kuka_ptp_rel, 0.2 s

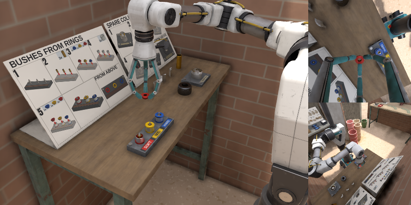R joints 96 29 -79 115 95 -100 -38, 522 -19 90, 0 0 -100, -57 82 0, 26, tips 0 -19 199, 17 10 200, -16 10 200. Torso joints 283. Base. Camera 15 610 573, 50 -68 -54, -80 -60 0

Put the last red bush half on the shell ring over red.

PTP_REL {A1 0.29, A2 -3.12, A3 -0.37, A4 0.91, A5 0.29, A6 0.44, A7 4.06}
GRIP(11.6)
